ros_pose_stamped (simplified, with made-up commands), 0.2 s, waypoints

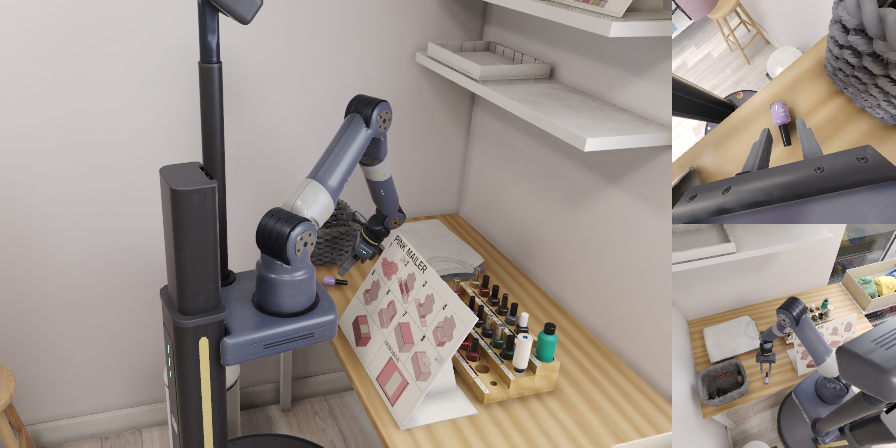R 341 234 61, -48 29 -83, 55 84 -2, 36. Base. Camera -482 -1271 1034, 42 80 -44, 89 -45 4
pose: {position: {x: 0.3412, y: 0.2340, z: 0.0605}, orientation: {x: -0.274, y: -0.916, z: -0.075, w: 0.282}}
gripper: {position: 0.0360}
base: {forward: 0.0000, left: 0.0000, turn_left: 0.000}

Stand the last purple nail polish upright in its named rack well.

pose: {position: {x: 0.3500, y: 0.2292, z: 0.0580}, orientation: {x: -0.266, y: -0.892, z: -0.105, w: 0.349}}
base: {forward: 0.0001, left: 0.0000, turn_left: 0.000}
